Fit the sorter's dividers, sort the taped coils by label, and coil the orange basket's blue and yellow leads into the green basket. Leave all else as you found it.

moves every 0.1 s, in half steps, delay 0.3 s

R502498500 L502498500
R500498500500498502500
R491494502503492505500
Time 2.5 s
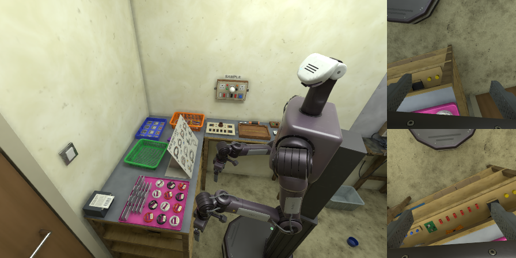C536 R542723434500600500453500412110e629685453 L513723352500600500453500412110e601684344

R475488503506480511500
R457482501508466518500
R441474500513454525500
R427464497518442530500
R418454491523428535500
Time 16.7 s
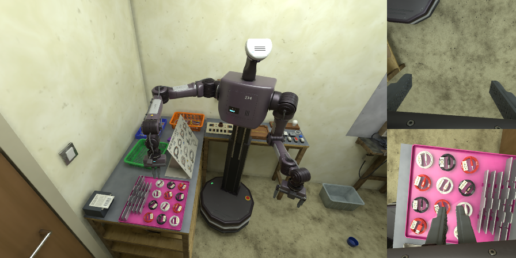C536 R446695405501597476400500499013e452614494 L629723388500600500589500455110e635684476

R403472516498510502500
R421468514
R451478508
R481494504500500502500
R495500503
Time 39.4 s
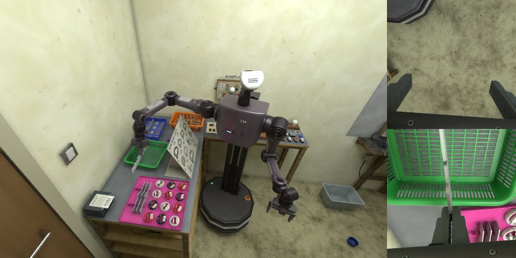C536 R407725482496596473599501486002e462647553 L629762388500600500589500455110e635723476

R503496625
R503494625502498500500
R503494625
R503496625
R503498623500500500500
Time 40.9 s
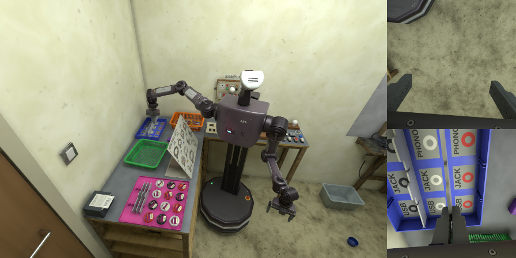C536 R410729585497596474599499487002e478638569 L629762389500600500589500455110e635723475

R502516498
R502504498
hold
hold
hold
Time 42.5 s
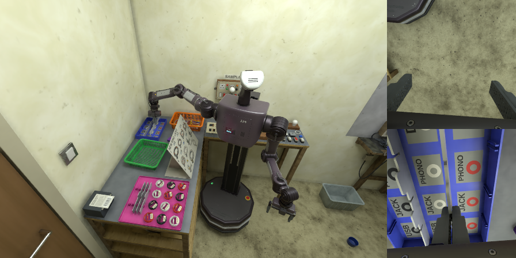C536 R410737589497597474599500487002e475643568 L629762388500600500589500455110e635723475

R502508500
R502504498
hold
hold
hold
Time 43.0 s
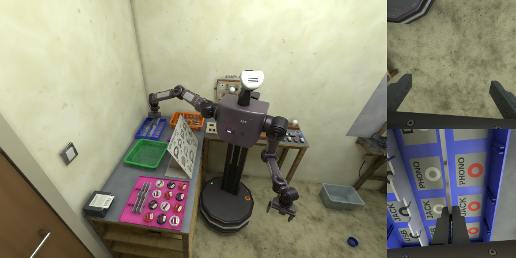C536 R410740589497597475599500487002e475645568 L629762388500600500589500455110e635723475

R502506500
R502518500
R502526498
R502526498
R502520500
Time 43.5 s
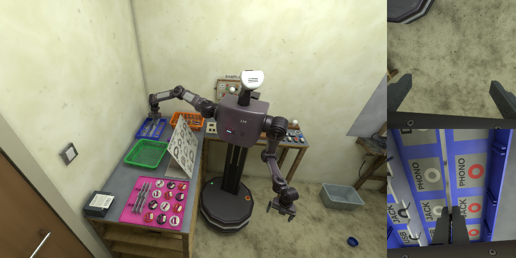C536 R410742589497597474599500487002e474646568 L629762388500600500589500455110e635723475

R502514500500502500511
R502506500
R502502498
hold
hold
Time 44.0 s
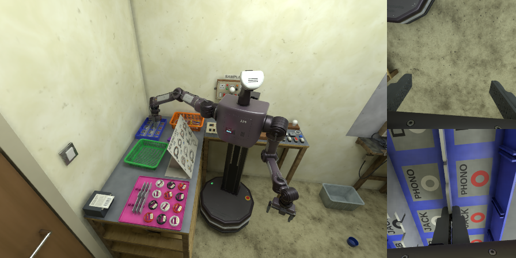C536 R410748589497597474599500486002e473649567 L629762388500600500589500455110e635723475

hold
hold
hold
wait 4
R502494500
R502482500
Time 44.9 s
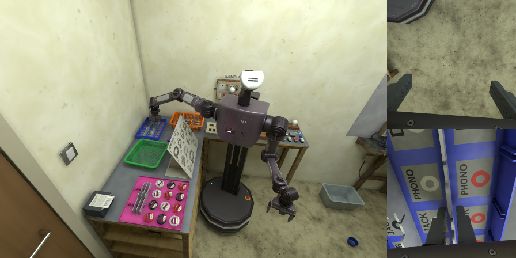C536 R410748589497597474599500486013e474650567 L629762388500600500589500455110e635723475

R502468498
R504448489500498502500
R508434473
R508440440498500502500
R509456406493502503500
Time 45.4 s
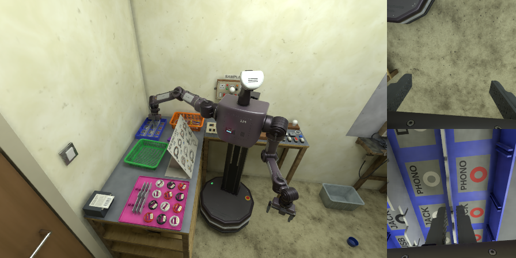C536 R410742588497597474599500487013e475645568 L628762388500600500589500455110e635723475

R513470390495500503500
R516480383497494505500
R517488379499488506500
R517492377501484506500
R515494377504476509500e498508500
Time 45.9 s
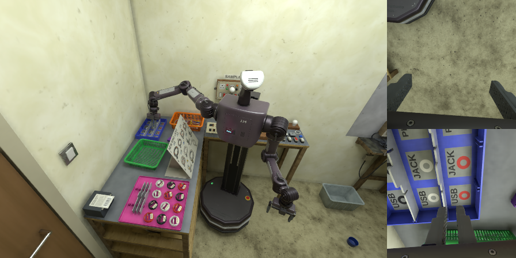C536 R412730563494596472599503488013e488639576 L629762388500600500589500455110e635723475

R515496377508470510500e482510490
R517498377511462508500e465506481
R515500379512456509500
R512500382514448511500
R511498388514442511500
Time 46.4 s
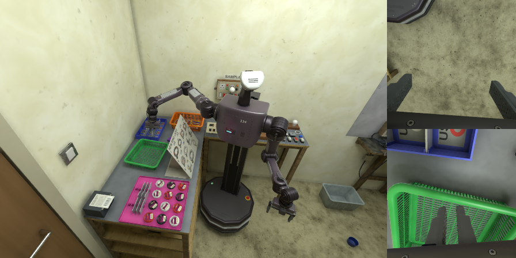C536 R416729529493597477598511514013e486640575 L629762388500600500589500455110e635723475

R509498400512440511500
R504498411510438512500
R503496419510438512500
R503496425510438512500
R503498429507438514500
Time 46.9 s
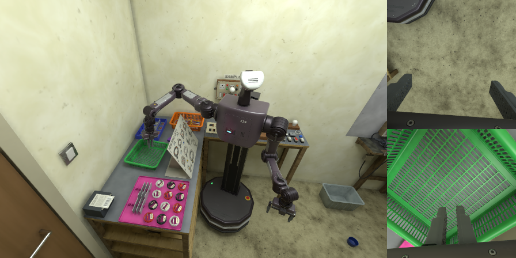C536 R418730499493599485574515565013e470641563 L628762388500600500589500455110e635723476

R500498433505438513500
R499498434503438513500
R499498436503438513500
R499498436501438513500
R497500436500438512500
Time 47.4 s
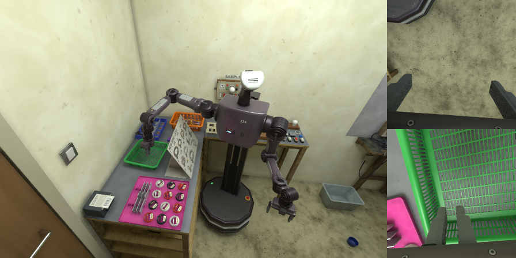C536 R417729479489598486521516596013e460645551 L629762388500600500589500455110e635723476

R497500436500438512500
R497500436499436514500
R497498434499436514500
R502498431498436512500
R505500427498436510500
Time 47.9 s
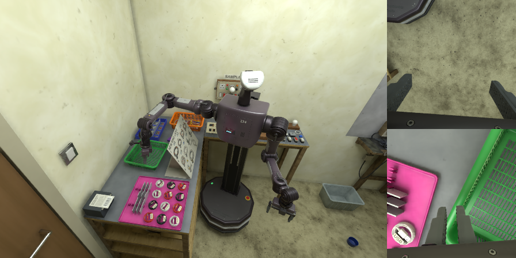C536 R416730460488597480460514591013e455650540 L629762388500600500589500455110e635723476

R509500426498438510500e483512443
R519500420498438510500
R526498414500438510500
R536502403502442511500
R540500394504450511500
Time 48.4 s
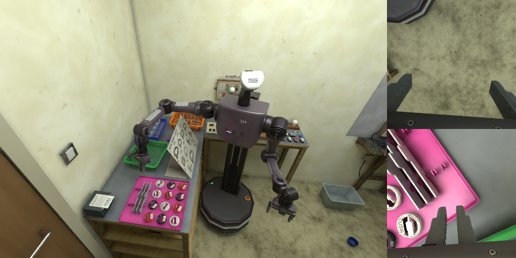C536 R417730439493596472414509551013e451655526 L628762388500600500589500455110e635723476

R542502398507466508500
R537502410505482505500
R524510444503492505500
R511516476
R505510495
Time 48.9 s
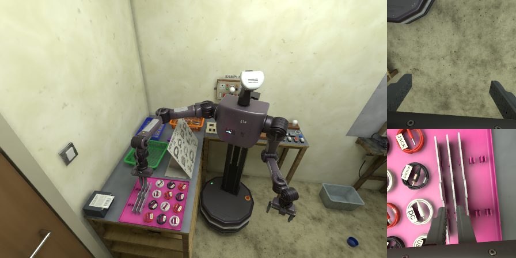C536 R427732412497597474401501513013e451658500 L629762388500600500589500455110e635723476

hold
hold
hold
R504516503
R504532503
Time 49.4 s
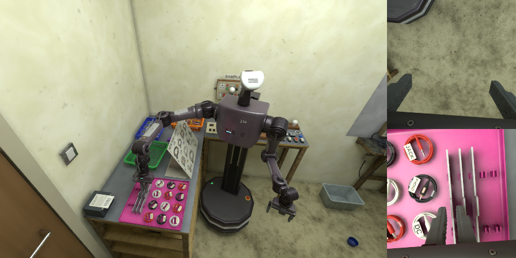C536 R428734408496597475401499513013e452659496 L629762389500600500589500455110e635723476

R502544502
R502550502
R502544502
R502530502
R504512503
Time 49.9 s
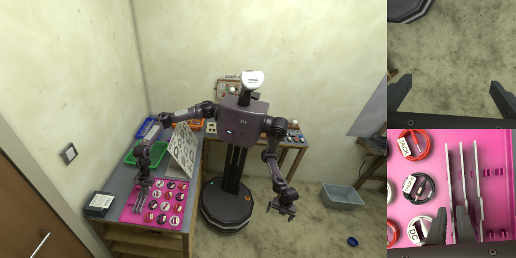C536 R428744409496597475401499513013e452663495 L629762388500600500589500455110e635723476

hold
hold
R502502502500500498487
R502502502
R502504502
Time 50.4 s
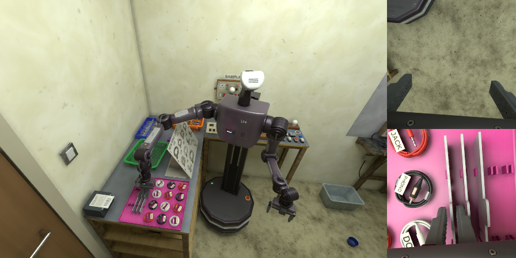C536 R428747409496597475401499513013e453664495 L629762388500600500589500455110e635723476

hold
hold
hold
hold
hold
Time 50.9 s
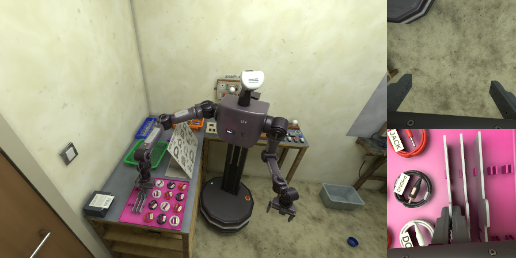C536 R428748409496597475401500513003e453664495 L629762388500600500589500455110e635723476

hold
hold
hold
hold
hold
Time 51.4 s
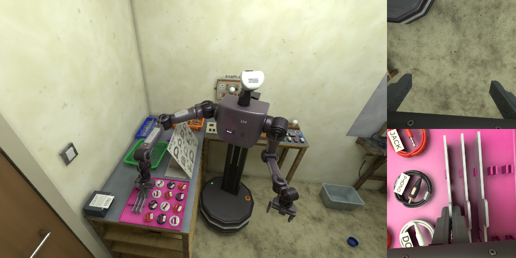C536 R428748409497597475401500512002e453664495 L629762388500600500589500455110e635723476

hold
hold
hold
hold
hold
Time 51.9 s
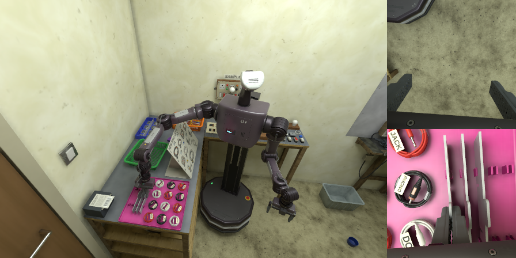C536 R428748409497597475401500512002e453664495 L629762388500600500589500455110e635723476

hold
hold
hold
hold
hold
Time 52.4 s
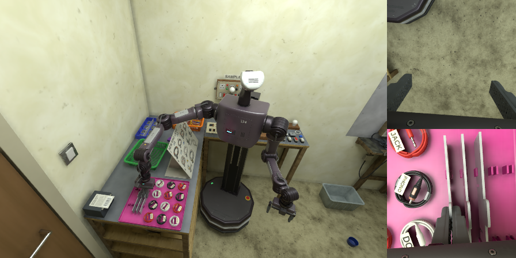C536 R428748409497597475401500512002e453664495 L629762388500600500589500455110e635723476

hold
R502490502
R502476502
R502450500
R502432509
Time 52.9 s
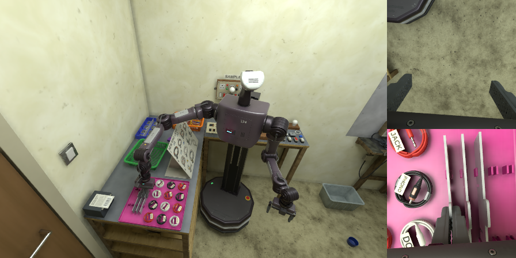C536 R428747409497597475401500512002e453664495 L629762388500600500589500455110e635723476

R491424535498502502500
R478430567496506501500
R468448595494512501500
R466468613496516501500
R469480620498520500500
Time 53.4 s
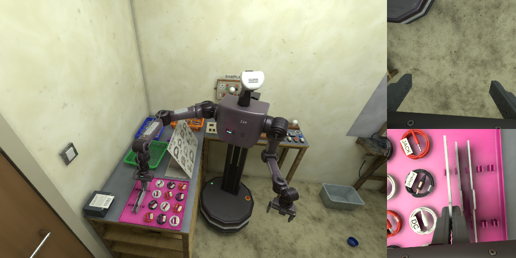C536 R426731416495596473401499515002e450658505 L629762388500600500589500455110e635723476

R473484621500524498500
R476490624502528498500
R480492625502532498500
R488496626502536498500
R494498627505538497500
